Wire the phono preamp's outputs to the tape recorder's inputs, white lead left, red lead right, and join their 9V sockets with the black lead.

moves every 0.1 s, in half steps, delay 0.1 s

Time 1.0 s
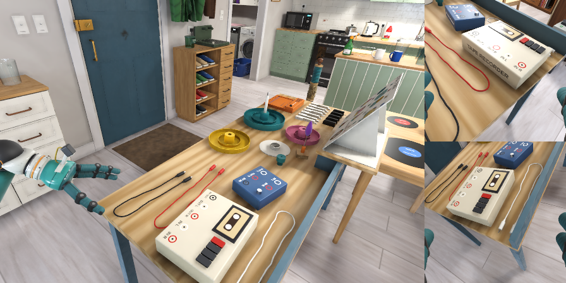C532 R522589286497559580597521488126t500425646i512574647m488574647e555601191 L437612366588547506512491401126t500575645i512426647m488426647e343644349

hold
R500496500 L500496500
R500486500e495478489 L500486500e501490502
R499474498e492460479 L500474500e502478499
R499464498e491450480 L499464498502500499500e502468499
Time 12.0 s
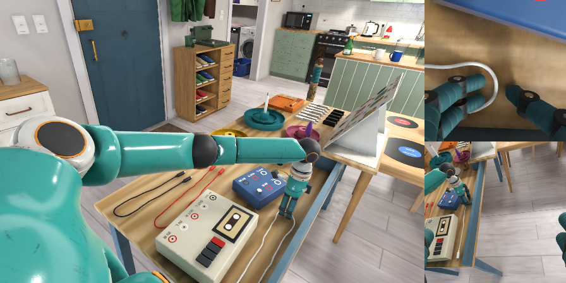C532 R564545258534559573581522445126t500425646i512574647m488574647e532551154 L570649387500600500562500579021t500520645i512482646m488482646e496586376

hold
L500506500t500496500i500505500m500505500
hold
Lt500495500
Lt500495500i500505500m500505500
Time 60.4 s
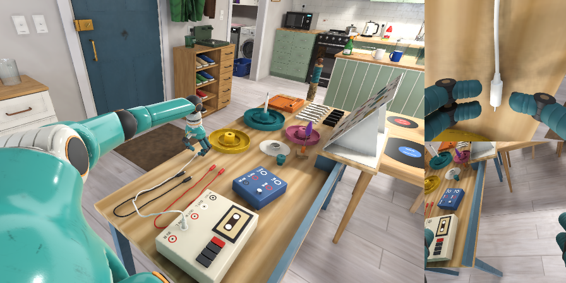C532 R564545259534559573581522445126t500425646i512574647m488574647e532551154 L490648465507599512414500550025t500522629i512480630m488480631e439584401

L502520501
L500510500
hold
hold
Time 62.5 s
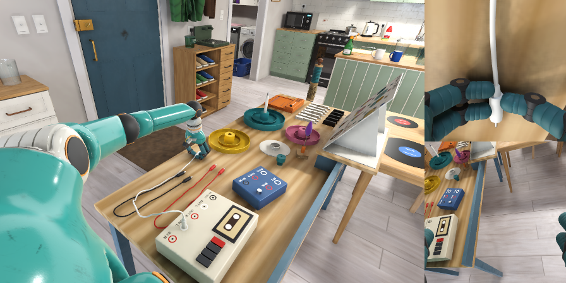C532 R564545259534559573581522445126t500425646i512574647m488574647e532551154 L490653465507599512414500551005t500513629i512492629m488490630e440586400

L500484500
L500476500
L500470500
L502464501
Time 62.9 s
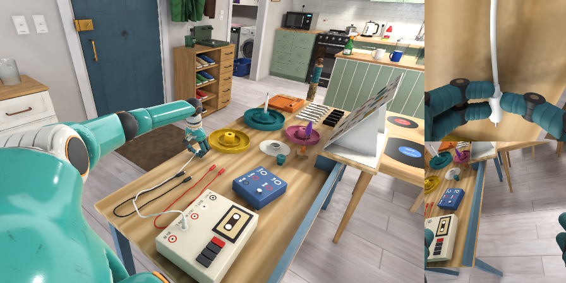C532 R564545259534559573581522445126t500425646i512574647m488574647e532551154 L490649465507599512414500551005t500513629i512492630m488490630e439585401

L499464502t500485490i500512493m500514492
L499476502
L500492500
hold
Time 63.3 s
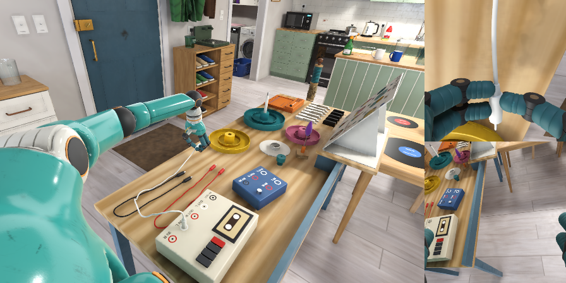C532 R564545258534559573581522445126t500425646i512574647m488574647e532551154 L490643465507599512414500551005t500513629i512492630m488490630e438581402

hold
L504476495497498498500
L507452488492494494500
L518448473484488491500
L531460456475482486500
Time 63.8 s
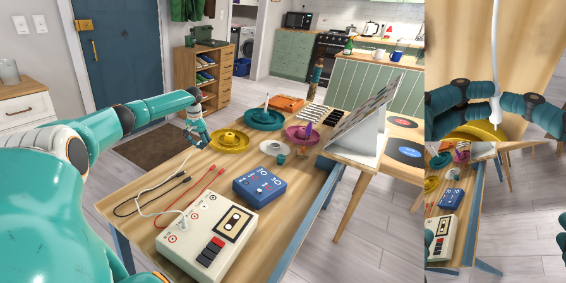C532 R564545259534559573581522445126t500425646i512574647m488574647e532551154 L491638464509599509413503549005t500513629i512492630m488490630e437579402

L544472445469478482500
L550484440466474479500
L552488447464470478500
L552486457464470478500
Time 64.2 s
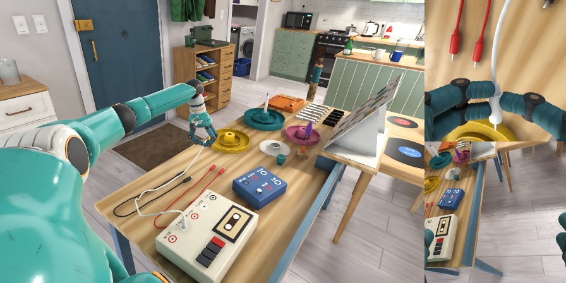C532 R564545259534559573581522445126t500425646i512574647m488574647e532551154 L500631452521597490408523531005t500513629i512492630m488490630e438580402

L549484464464470478500
L547484470465470476500
L546486475467470478500
L545486476467470478500
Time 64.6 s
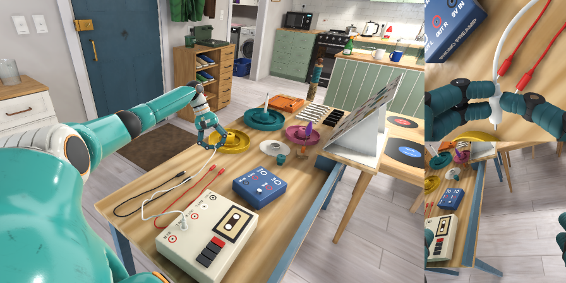C532 R564545259534559573581522445126t500425646i512574647m488574647e532551154 L512627443542586472410543500005t500513629i512492630m488490630e442585401

L546486479464470478500
L546488479464470478500
L546488479464472478500
L544488481462474477500
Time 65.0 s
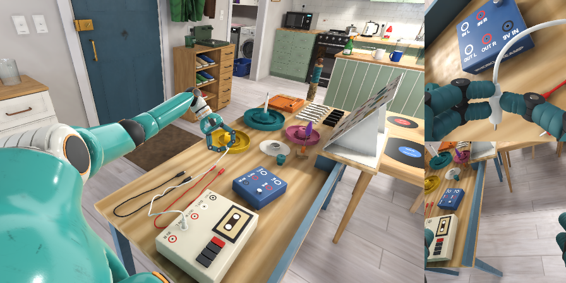C532 R564545259534559573581522445126t500425646i512574647m488574647e532551154 L524623437564566462424553463005t500513629i512492630m488490630e444593397

L546486479462474477500
L547488478461476478500
L548490479460476480500
L550488480459478482500
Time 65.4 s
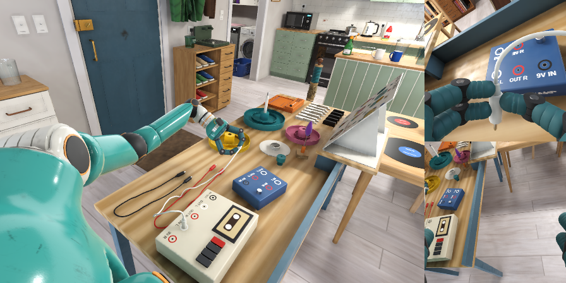C532 R564545259534559573581522445126t500425646i512574647m488574647e532551154 L533620433579546460440550438005t500513629i512492630m488490630e446599394

L553488480456480482500
L556492479456480482500
L557502478456482485500e526532469
L556512479458482486500
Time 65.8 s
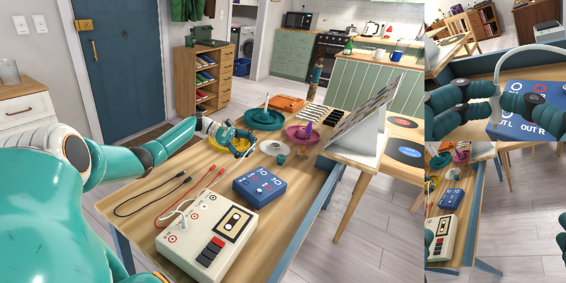C532 R564545259534559573581522445126t500425646i512574647m488574647e532551154 L545617428590521462457532415005t500513629i512492630m488490630e452607388

L541528486461484488500
L526542492467488490500
L514544495479492494500
L507540498491496498500
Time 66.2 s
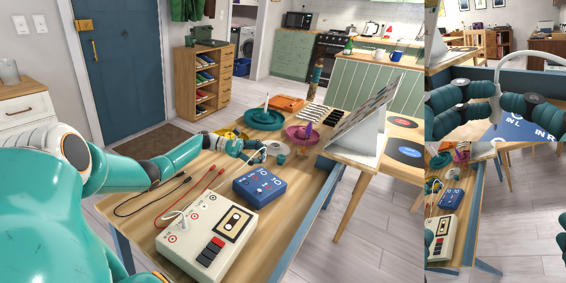C532 R564545259534559573581522445126t500425646i512574647m488574647e532551154 L554623425595503469469508405005t500513629i512492630m488490630e458613381

L503524500498498499500
hold
L498502499
hold
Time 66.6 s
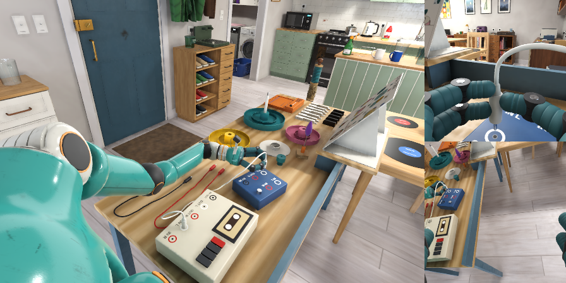C532 R564545259534559573581522445126t500425646i512574647m488574647e532551154 L555628425596500471471504404005t500513629i512492630m488490630e460614380

L500502500
L500506503498500503500
L499510504496500505500
L502512501
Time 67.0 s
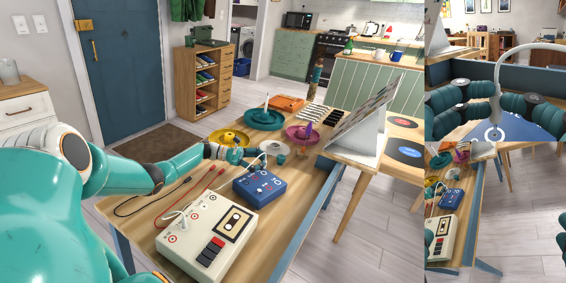C532 R564545259534559573581522445126t500425646i512574647m488574647e532551154 L555629425596501471471503404005t500513629i512492630m488490630e460614380

L504510498
L505508496
L507508498
L503508500
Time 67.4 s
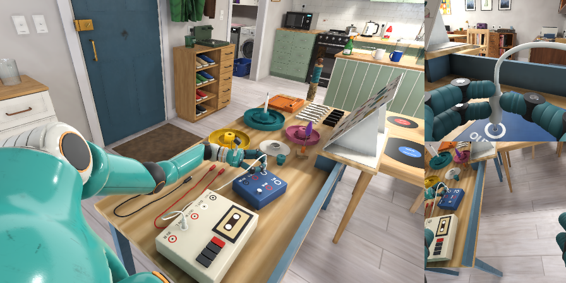C532 R564545259534559573581522445126t500425646i512574647m488574647e532551154 L556631425596502471471502404005t500513629i512492630m488490630e461613380

L500508500
L499506502
hold
hold
